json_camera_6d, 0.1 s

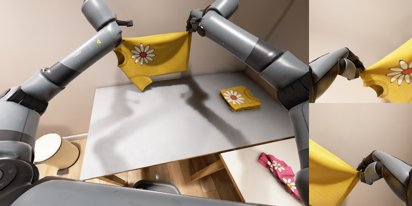R 186 -374 607, -8 23 97, -16 -96 22, 0, tips 18 45 120, 25 60 125, 6 59 125, -13 52 121. L -183 -323 561, -7 23 97, 17 96 -22, 0, tips 14 -51 119, 24 -51 123, 6 -56 124, -13 -50 121. Base. Camera 1406, 0 -63 -78
{"right": {"position": [0.186, -0.374, 0.607], "rotation": [-0.984, 0.141, -0.111, -0.162, -0.963, 0.216], "gripper": 0.000, "thumb": [0.018, 0.045, 0.120], "index": [0.025, 0.060, 0.125], "middle": [0.006, 0.059, 0.125], "ring": [-0.013, 0.052, 0.121]}, "left": {"position": [-0.183, -0.323, 0.561], "rotation": [0.983, -0.151, 0.109, 0.171, 0.960, -0.220], "gripper": 0.000, "thumb": [0.014, -0.051, 0.119], "index": [0.024, -0.051, 0.123], "middle": [0.006, -0.056, 0.124], "ring": [-0.013, -0.050, 0.121]}, "base": [0.000, 0.000, 0.000]}

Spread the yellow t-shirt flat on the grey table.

{"right": {"position": [0.186, -0.373, 0.608], "rotation": [-0.984, 0.141, -0.111, -0.162, -0.963, 0.215], "gripper": 0.000, "thumb": [0.022, 0.072, 0.105], "index": [0.023, 0.037, 0.115], "middle": [0.006, 0.048, 0.119], "ring": [-0.013, 0.052, 0.121]}, "left": {"position": [-0.183, -0.321, 0.562], "rotation": [0.983, -0.151, 0.109, 0.172, 0.960, -0.220], "gripper": 0.000, "thumb": [0.022, -0.073, 0.105], "index": [0.022, -0.035, 0.114], "middle": [0.006, -0.046, 0.119], "ring": [-0.013, -0.051, 0.121]}, "base": [0.000, 0.000, 0.000]}
